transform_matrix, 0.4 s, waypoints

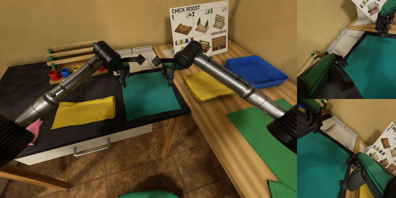R 608 -121 865, 0 0 -100, 99 17 0, 53, tips 15 13 125, 21 81 125, 4 81 125, -13 82 122, -28 84 109. L 611 77 869, 0 0 -100, -99 10 0, 53, tips 15 -13 124, 21 -81 125, 4 -81 125, -13 -81 122, -28 -84 109. Base. Head -3 42. Camera 142 -4 1280, 64 -4 -76, -5 -100 1
right matrix: -0.171 0.985 0.000 0.608 0.985 0.171 -0.001 -0.121 -0.001 0.000 -1.000 0.865; gripper: 0.053; thumb: 0.015 0.013 0.125; index: 0.021 0.081 0.125; middle: 0.004 0.081 0.125; ring: -0.013 0.082 0.122; little: -0.028 0.084 0.109
left matrix: -0.105 -0.995 0.003 0.611 -0.995 0.105 -0.001 0.077 0.001 -0.003 -1.000 0.869; gripper: 0.053; thumb: 0.015 -0.013 0.124; index: 0.021 -0.081 0.125; middle: 0.004 -0.081 0.125; ring: -0.013 -0.081 0.122; little: -0.028 -0.084 0.109
base: 0.000 0.000 0.000
head: -0.052 0.733

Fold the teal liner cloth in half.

right matrix: -0.330 0.944 0.012 0.613 0.944 0.330 -0.001 -0.123 -0.005 0.011 -1.000 0.830; gripper: 0.055; thumb: 0.015 0.013 0.124; index: 0.021 0.082 0.125; middle: 0.004 0.082 0.125; ring: -0.013 0.083 0.122; little: -0.027 0.085 0.109
left matrix: 0.092 -0.996 0.016 0.573 -0.996 -0.092 0.000 0.072 0.002 -0.016 -1.000 0.832; gripper: 0.055; thumb: 0.015 -0.012 0.124; index: 0.021 -0.081 0.126; middle: 0.004 -0.082 0.125; ring: -0.013 -0.082 0.122; little: -0.028 -0.085 0.109
